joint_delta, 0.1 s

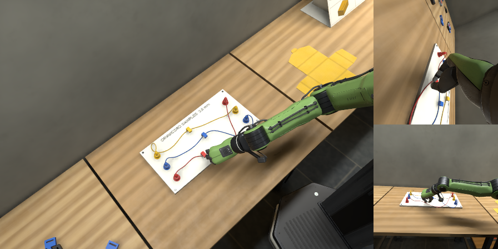R joints -8 30 103 -56 0, 452 -399 53, 5 -50 -87, 100 9 0, 0, tips 15 37 124, 16 55 125, 6 44 74, -10 40 66. Torso joints 793. Base. Camera 684 17 1104, -16 -48 -86, -91 41 -6

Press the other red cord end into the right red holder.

R484496504516493500t500501500i500500500m499500500r500500500 B500500500
